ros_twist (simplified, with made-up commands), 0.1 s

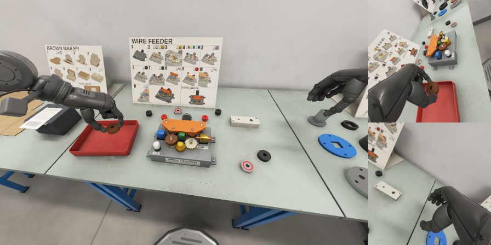R 527 -348 154, 1 14 -99, 100 4 2, 58, tips 15 11 124, 21 83 126, 4 83 125, -12 84 122, -27 85 109. L 406 285 107, 0 0 -100, -57 82 0, 20, tips 15 -22 124, 16 -70 125, 7 -45 62, -10 -43 56, -22 -42 51. Base. Head 8 35. Camera 167 12 397, 69 11 -71, 14 -99 -2

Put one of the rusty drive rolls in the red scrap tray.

right_twist: {linear: {x: 0.000, y: 0.000, z: 0.000}, angular: {x: 0.00, y: 0.00, z: 0.00}}
right_gripper: {position: 0.058}
right_thumb: {thumb_x: 0.000, thumb_y: 0.000, thumb_z: 0.000}
right_index: {index_x: 0.000, index_y: 0.000, index_z: 0.000}
right_middle: {middle_x: 0.000, middle_y: 0.000, middle_z: 0.000}
right_ring: {ring_x: 0.000, ring_y: 0.000, ring_z: 0.000}
right_little: {little_x: 0.000, little_y: 0.000, little_z: 0.000}
left_twist: {linear: {x: -0.004, y: 0.224, z: -0.064}, angular: {x: 0.03, y: 0.01, z: 0.59}}
left_gripper: {position: 0.005}
left_thumb: {thumb_x: 0.000, thumb_y: 0.000, thumb_z: 0.000}
left_index: {index_x: 0.000, index_y: 0.000, index_z: 0.000}
left_middle: {middle_x: 0.000, middle_y: 0.000, middle_z: 0.000}
left_ring: {ring_x: 0.000, ring_y: 0.000, ring_z: 0.000}
left_little: {little_x: 0.000, little_y: 0.000, little_z: 0.000}
cmd_vel: {linear: {x: 0.000, y: 0.000}, angular: {z: 0.00}}
head: {pan: 0.00, tilt: 0.00}
